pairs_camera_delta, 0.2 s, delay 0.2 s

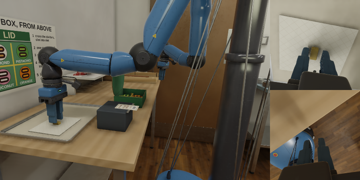R 195 -87 1268, -10 95 29, 58 -18 79, 14. L -297 105 645, -2 97 24, 22 -23 95, 24. Base. Camera 1100, 3 -97 -24

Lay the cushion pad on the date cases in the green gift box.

R: position x=+0 y=+0 z=+0 | L: position x=+0 y=+8 z=+2 | base forward=+0 left=+0 turn_left=+0.0
